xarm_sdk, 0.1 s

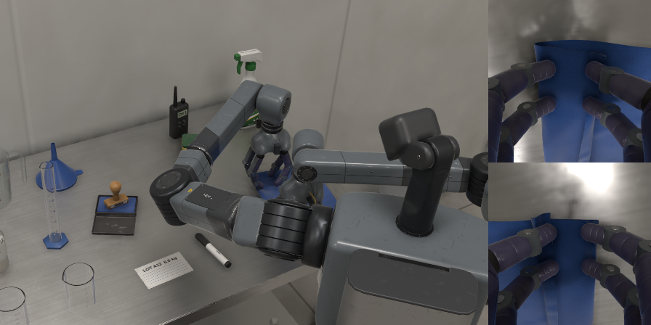R 461 244 20, 0 1 -100, -56 83 1, 25, tips 22 -22 175, 22 21 175, -22 23 176, -22 -23 175. L 642 364 19, 0 0 -100, 56 -83 0, 30, tips 22 25 176, 22 -24 176, -22 -25 176, -22 25 176. Camera -986 135 1332, 78 14 -61, 23 -97 7
right.set_servo_cartesian([460.5, 244.3, 19.7, 179.7, 0.1, -145.9])
right.set_gripper_position(138)
right.move_thumb(22.1, -22.4, 175.4)
right.move_index(22.1, 21.4, 174.7)
right.move_middle(-22.1, 22.8, 175.7)
right.move_ring(-22.1, -22.6, 175.2)
left.set_servo_cartesian([642.3, 363.9, 19.4, 179.8, -0.1, 34.1])
left.set_gripper_position(169)
left.move_thumb(22.0, 24.8, 176.0)
left.move_index(22.1, -24.4, 175.8)
left.move_middle(-22.1, -24.8, 175.6)
left.move_ring(-22.1, 24.7, 175.8)

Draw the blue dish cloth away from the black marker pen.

right.set_servo_cartesian([460.7, 244.6, 18.5, 179.7, 0.1, -145.9])
right.set_gripper_position(203)
right.move_thumb(22.1, -26.2, 176.2)
right.move_index(22.1, 28.5, 177.1)
right.move_middle(-22.1, 24.8, 176.1)
right.move_ring(-22.1, -24.1, 175.5)
left.set_servo_cartesian([642.5, 364.4, 17.6, 179.9, 0.0, 34.1])
left.set_gripper_position(184)
left.move_thumb(22.0, 25.9, 175.6)
left.move_index(22.1, -25.7, 175.7)
left.move_middle(-22.1, -24.5, 175.9)
left.move_ring(-22.1, 26.3, 176.5)
